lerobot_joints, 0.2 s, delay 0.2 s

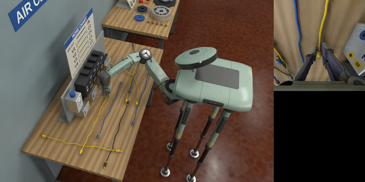R joints 43 111 -88 103 104 -97 143, 712 40 34, 3 -21 -98, 99 12 0, 15. Torso joints 579. Base. Camera 216 1169 1528, 15 -63 -76, -96 -28 4
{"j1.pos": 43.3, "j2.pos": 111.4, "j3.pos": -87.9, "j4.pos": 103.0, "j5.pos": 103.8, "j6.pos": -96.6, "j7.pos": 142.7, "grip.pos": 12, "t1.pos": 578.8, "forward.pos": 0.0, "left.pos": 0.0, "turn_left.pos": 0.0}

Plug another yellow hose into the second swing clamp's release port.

{"j1.pos": 47.4, "j2.pos": 112.8, "j3.pos": -82.3, "j4.pos": 105.9, "j5.pos": 104.3, "j6.pos": -98.2, "j7.pos": 128.4, "grip.pos": 0, "t1.pos": 578.4, "forward.pos": 0.2, "left.pos": 0.0, "turn_left.pos": 0.0}
